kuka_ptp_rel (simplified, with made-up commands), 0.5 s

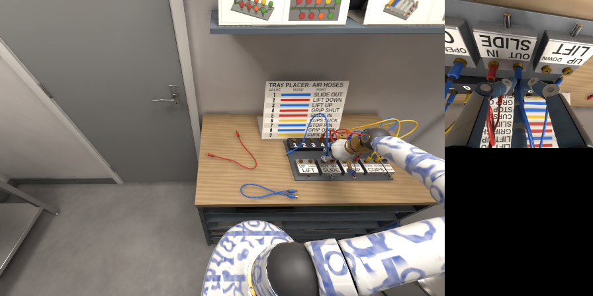R joints 88 63 69 97 -57 43 -73, 515 -324 87, 43 7 -90, 33 92 23, 5, tips 0 -12 148, 7 7 147, -8 5 147. Torso joints 596. Base. Head 0 50. Camera 16 151 736, 64 0 -77, 0 -100 0

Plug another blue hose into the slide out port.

PTP_REL {A1 0.02, A2 -0.01, A3 0.01, A4 -0.07, A5 0.08, A6 0.05, A7 -0.11}
GRIP(7.7)
SET_thumb({thumb_x 0.0, thumb_y -1.9, thumb_z -2.3})
SET_index({index_x 10.7, index_y 7.7, index_z 3.4})
SET_middle({middle_x -6.0, middle_y 2.6, middle_z -0.1})
